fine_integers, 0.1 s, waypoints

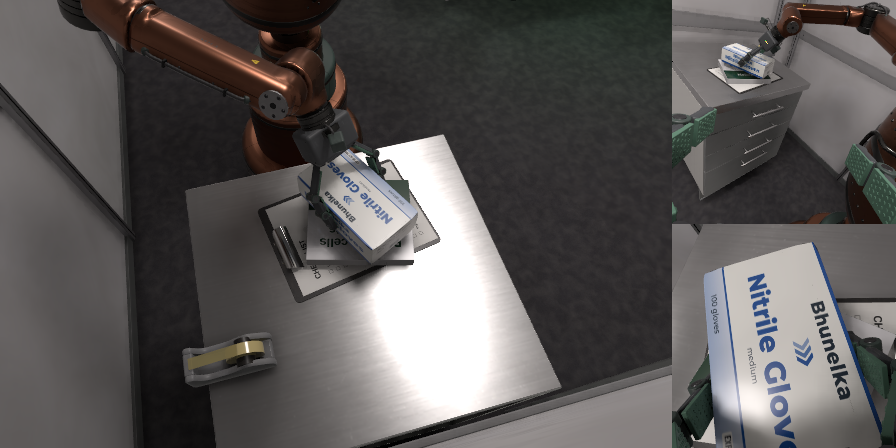R 570 -587 78, 54 -17 -82, -31 -95 -1, 119. L 438 64 279, -8 -94 -33, -100 7 4, 138. Camera 767 -987 839, -24 40 -88, 86 51 -1
57022,-58664,7848,28781,-4625,9044,11934,43846,6377,27909,14076,-14697,9552,13800

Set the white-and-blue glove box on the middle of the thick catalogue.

57635,-58527,8088,29965,-32,9451,11097,43783,6424,27942,14080,-14703,9558,13800
